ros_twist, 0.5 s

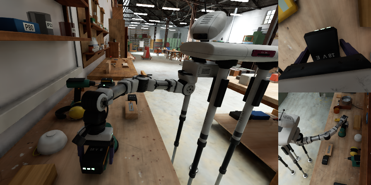R 772 446 57, 2 14 -99, 99 -13 0, 96. Camera 678 800 465, -13 -92 -37, -99 12 5

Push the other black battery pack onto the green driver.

twist: {linear: {x: -0.001, y: -0.002, z: 0.079}, angular: {x: 0.00, y: 0.00, z: 0.00}}
gripper: {position: 0.096}
